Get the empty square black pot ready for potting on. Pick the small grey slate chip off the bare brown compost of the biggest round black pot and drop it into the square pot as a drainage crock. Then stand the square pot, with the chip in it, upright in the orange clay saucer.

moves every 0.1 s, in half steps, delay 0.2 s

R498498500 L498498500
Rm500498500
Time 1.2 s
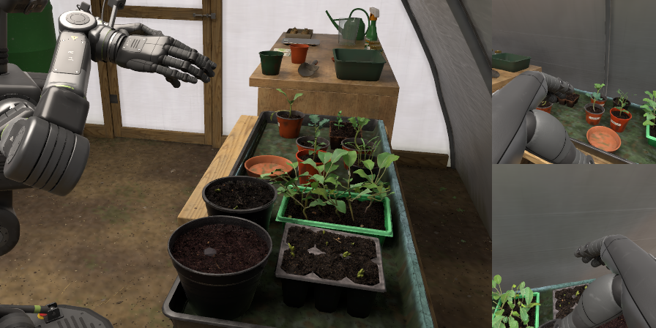C524 R475555474571565528564457437096t515488623i521606624m504606625r487607622l472604602e428569406 L432568591565560454425541448096t515512623i521394624m504394625r487393622l472396602e349609642

Ri498500500m500481499r500489501l500498501
Ri496500500m500456485r500458494l502476507
Ri495500500m502446462r502437467l506446496
Rm502461457r503451448l507440468
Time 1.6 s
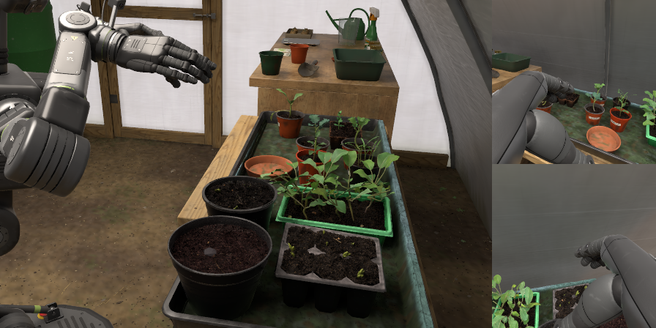C524 R475555474571565528564457437091t515488623i519605624m504582622r487588622l472597606e428570406 L432568591565560454425541448096t515512623i521394624m504394625r487393622l472396602e350609642

Ri498500500m502484470r502479458l505463455
Rl501490466
Rm500499494
Ri500499500m500500496r500501495l500501494
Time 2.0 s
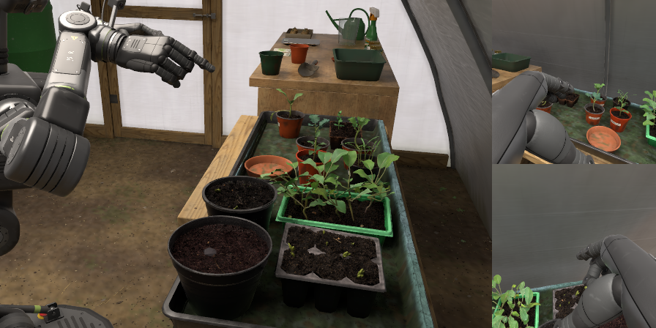C524 R475555474571565528564457437072t515488623i515605624m506544578r490539571l479538566e428569406 L432568591565560454425541448096t515512623i521394624m504394625r487393622l472396602e350609642

R504494492498500502500t500506501i500494501
R513490476494502508500t500511501i500489501
R525488455488504514500t500512501i500486498
R534488439485506521500t500511499i500486492
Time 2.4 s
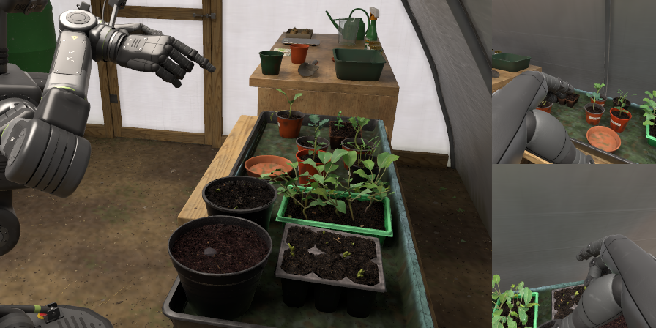C524 R476554472570567526565457437062t515494624i515598625m506544575r490540566l478539560e429571406 L432568591565560454425541448096t515512623i521394624m504394625r487393622l472396602e350609642

R540492431483506525500t500511493i500487484e508526500
R540500433481502529500t500513485i500489486e500514498
R538514439481500531500t500510484i501490491e494510494
R534528443479500533500t501508489i501497497e494508494
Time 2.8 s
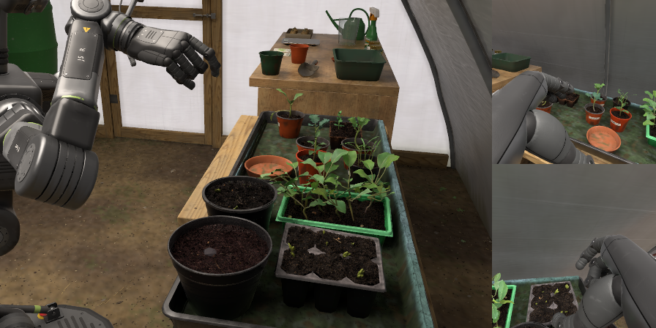C524 R483554458557581516571462440035t516511617i516579610m506544575r490540566l478539560e431576406 L432568591565560454425541448096t515512623i521394624m504394625r487393622l472396602e350609642

R529536453481498529500i500496500e490512490 L498500502
R517532467485494521500i500498500e475502485
R511530474487490516500t500502500e457488477
R507532474487488516500t500509498i501492497m500500497r500500498l501501498e441476472
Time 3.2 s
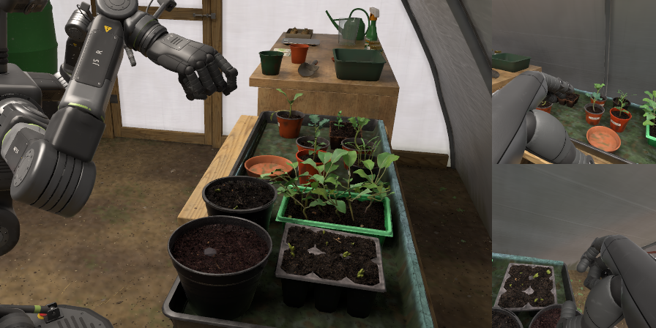C524 R489561448539592507579470446025t516518606i517573608m506544575r490540566l478539560e428578405 L432568591565560454425541448096t515512623i521394624m504394625r487393622l472396602e350609642

R505544468485486519500t500501500i500499500m500500499r500499500l501500500e429472470
R503554462483482521500t501505499i501495499m500500499r500500499l500500499e429478474
R497560462481474519500t500498501i499504502m500500502r500500501l500500501
R489562462480470513500
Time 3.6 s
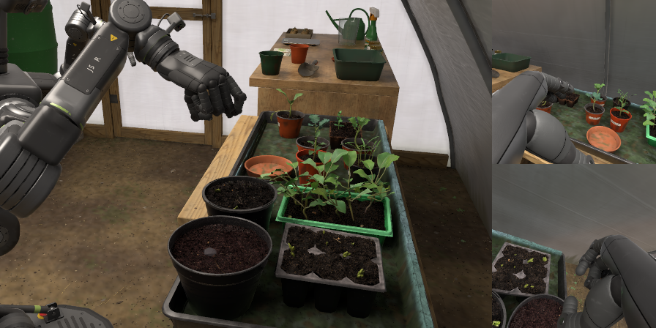C524 R490571441526597499588476458018t517523606i517569607m506544573r490540565l479539559e415573399 L432568591565560454425541448096t515512623i521394624m504394625r487393622l472396602e350609642

R477566463482468509500m500500501
R469570463482470509500i500501500
R469582467484474509500
R475592471488476510500
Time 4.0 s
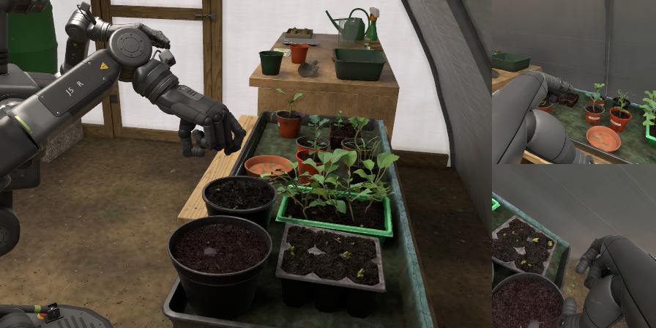C524 R486585432519598491596480481021t516522606i517572608m506544574r490540566l479539560e397573395 L432568591565560454425541448096t515512623i521394624m504394625r487393622l472396602e350609642

R489594478496476512500
R501588484506476514500
R510580490510478514500e492522496
R510570492510482514500e504520498
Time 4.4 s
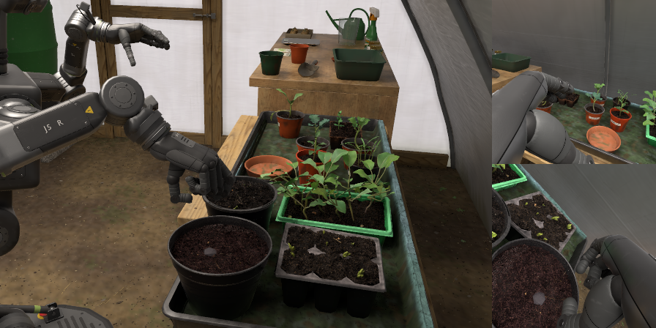C524 R483605427512599491599488499021t516522606i517572608m506544574r490540566l479539560e386576394 L432568591565560454425541448096t515512623i521394624m504394625r487393622l472396602e350609642

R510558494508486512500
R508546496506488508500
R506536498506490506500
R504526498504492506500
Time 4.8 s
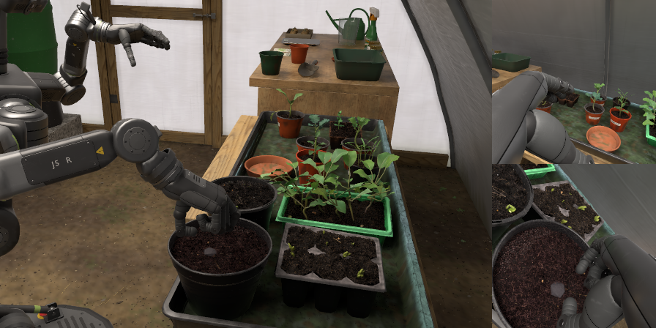C524 R485618425504600498599496510021t516522606i517572608m506544574r490540566l479539560e387579393 L432568591565560454425541448096t515512623i521394624m504394625r487393622l472396602e350609642

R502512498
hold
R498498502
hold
